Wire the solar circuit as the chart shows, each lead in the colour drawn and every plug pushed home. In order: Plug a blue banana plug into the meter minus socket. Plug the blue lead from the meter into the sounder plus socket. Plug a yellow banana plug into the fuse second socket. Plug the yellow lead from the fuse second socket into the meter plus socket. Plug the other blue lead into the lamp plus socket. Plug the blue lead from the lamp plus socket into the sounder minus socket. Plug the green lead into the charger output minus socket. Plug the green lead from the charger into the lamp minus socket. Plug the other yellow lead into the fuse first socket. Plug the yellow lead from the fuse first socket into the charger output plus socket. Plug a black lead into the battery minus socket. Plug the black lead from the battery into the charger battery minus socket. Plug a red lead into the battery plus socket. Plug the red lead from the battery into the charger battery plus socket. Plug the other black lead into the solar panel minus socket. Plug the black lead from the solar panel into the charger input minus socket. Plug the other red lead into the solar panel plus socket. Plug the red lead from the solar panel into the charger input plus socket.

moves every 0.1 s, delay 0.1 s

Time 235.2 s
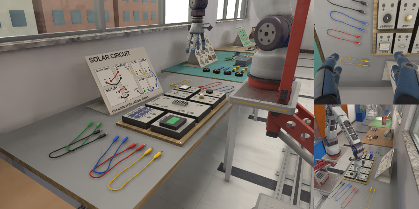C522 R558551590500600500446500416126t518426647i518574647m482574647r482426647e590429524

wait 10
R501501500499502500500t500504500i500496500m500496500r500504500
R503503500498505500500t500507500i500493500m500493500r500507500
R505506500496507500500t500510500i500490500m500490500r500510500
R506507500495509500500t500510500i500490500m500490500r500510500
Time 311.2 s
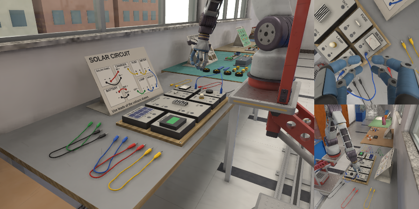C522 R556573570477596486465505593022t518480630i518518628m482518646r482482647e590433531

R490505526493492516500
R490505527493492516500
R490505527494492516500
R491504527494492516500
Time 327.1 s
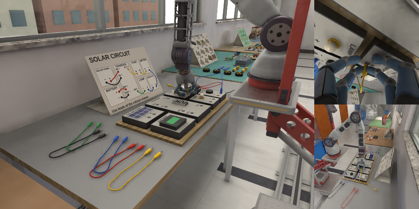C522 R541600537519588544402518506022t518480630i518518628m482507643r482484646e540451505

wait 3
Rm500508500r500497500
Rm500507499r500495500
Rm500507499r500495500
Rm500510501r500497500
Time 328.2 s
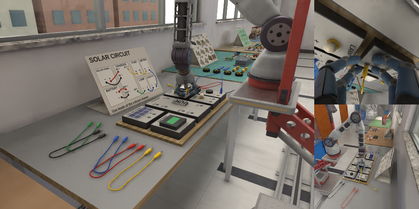C522 R541600537519588544402518506022t518480630i518518628m482518646r482481646e540451505

Rr500501500
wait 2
R501499500500500502500
R501497500499500504500
R502494501498500506500
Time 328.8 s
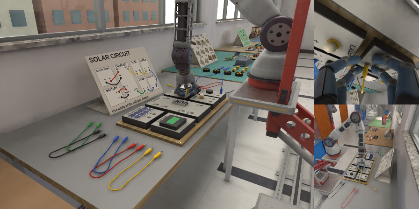C522 R541599537517588544401516506022t518480631i518518628m482518646r482482646e541450505

R502492502497500508500
R502491502496500509500
R503491501496501509500
R503493501497501508500
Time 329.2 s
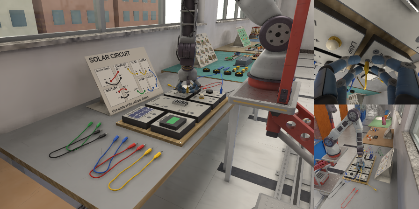C522 R541596538507592539400505506022t518480631i518518628m482518646r482482646e547445508

R503495500498500506500
R501497500
hold
hold
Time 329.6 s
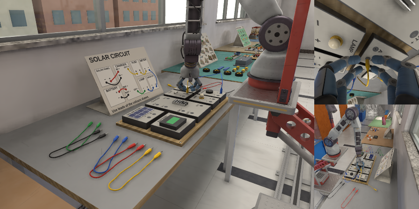C522 R542595538502593537400500506022t518480631i518518628m482518646r482482646e550443509

hold
Rm500491500r500509500
hold
Rm500491499r500510499
Rm500492499r500506499
Rm500489497r500508498
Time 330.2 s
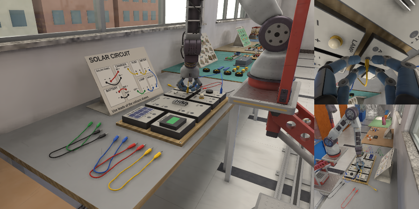C522 R542595538502593537400500506022t518480631i518518628m482511647r482490647e550443509

Rm500488496r500511496
Rm500486495r500514495
Rm500485493r500515493
Rr500515493
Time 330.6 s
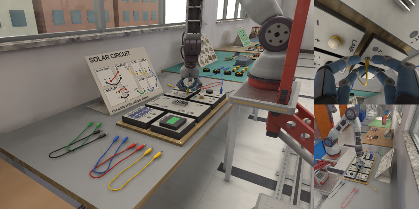C522 R542595538502593538400500506022t518480631i518518628m482510647r482490647e550443509

hold
hold
R500502500
R500503500
R500504500
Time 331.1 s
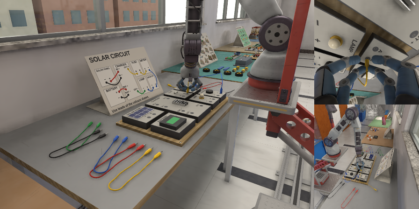C522 R542595538502593538400499506022t518480630i518518628m482510647r482491647e550443509

R500505500
R500506500
R501506500
R501507500
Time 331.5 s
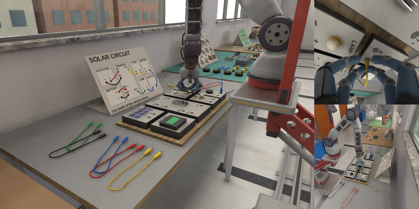C522 R542596538502592538400499506022t518480630i518518628m482510647r482491646e549444509

R501507500
R500506501m500494498r500504499
R501506501m500491497r500506498
Rm500487496r500509497
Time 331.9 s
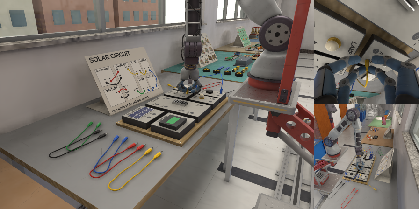C522 R542597538502592538400499506022t518480630i518518628m482511646r482490646e548445510

R501506500m500488496r500512496
Rr500513496
R501505500
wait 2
R501503500
R500500501
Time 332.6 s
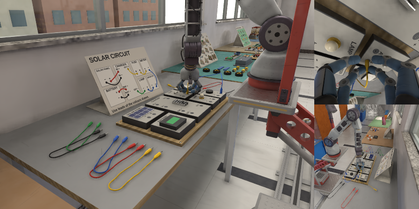C522 R542597538501592539400499506022t518480631i518518628m482511646r482491647e548445510

R500498501
R500497501
R501497501m500491497r500505497
Rm500487495r500506496
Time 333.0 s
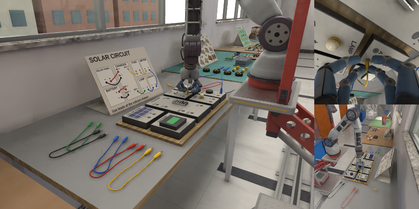C522 R542596538502593538400500506022t518480631i518518628m482511647r482491647e549444510

Rm500485494
Rm500485493r500508495
Rm500485493r500510495
Rm500502498r500493499
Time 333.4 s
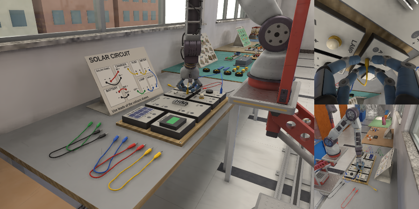C522 R542596538502593537400500506022t518480630i518518628m482510647r482491646e550444510

Rm500507499r500493499
Rm500507499r500493499
Rm500509500r500492501
Rm500505501r500496501
